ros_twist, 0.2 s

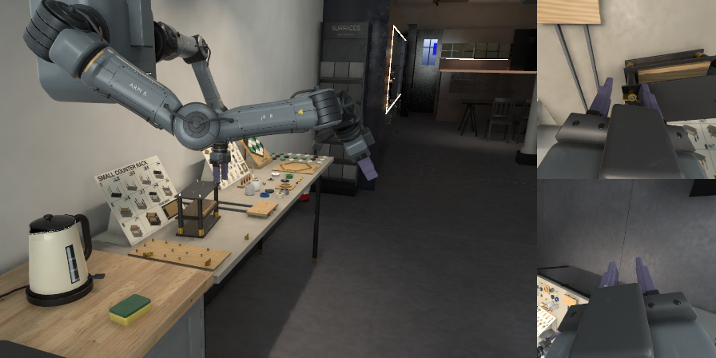R 707 46 415, 45 38 -81, 19 -93 -33, 33. L 110 694 182, 1 0 -100, -33 -94 0, 48. Base. Camera 632 -1095 690, -16 95 -26, 98 17 2

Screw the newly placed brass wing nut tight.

right_twist: {linear: {x: 0.000, y: 0.000, z: 0.000}, angular: {x: 0.00, y: 0.00, z: 0.00}}
right_gripper: {position: 0.033}
left_twist: {linear: {x: -0.100, y: 0.034, z: 0.003}, angular: {x: 0.00, y: 0.00, z: 0.00}}
left_gripper: {position: 0.048}
cmd_vel: {linear: {x: 0.000, y: 0.000}, angular: {z: 0.00}}
